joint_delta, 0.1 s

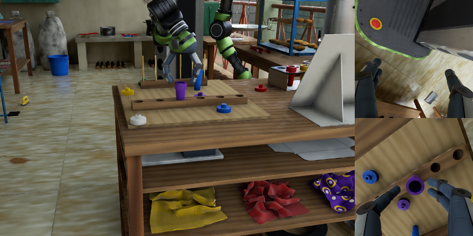R joints 35 21 95 38 -98 113, 551 -478 906, 7 -8 -99, -75 -66 0, 55, tips 0 -37 146, 12 36 146, -12 35 146. L joints 21 -19 60 -1 -105 -1, 37 206 525, -38 -14 -91, -86 -31 41, 126, tips 0 75 145, 12 -74 147, -12 -74 146. Torso joints 608. Base. Camera 1486 -1169 1179, -76 55 -33, 58 81 1

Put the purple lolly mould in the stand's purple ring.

R500493490499514489493t500505499i500497500m500497500 L501500500500500499500t500500500i500500500m500500500 B500500500
